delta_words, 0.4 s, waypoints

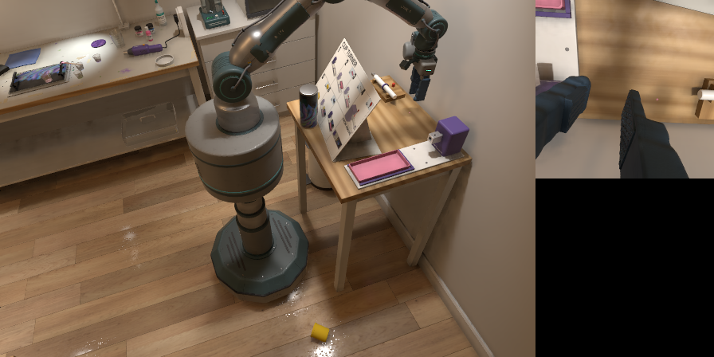R 462 821 1095, 0 100 0, -6 0 100, 36. Base. Camera 1843, -7 75 66, 100 10 0

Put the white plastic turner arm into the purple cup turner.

R left 4 down 13 away 42 tipaway 2 ccw 28 tipright 2 B500500500
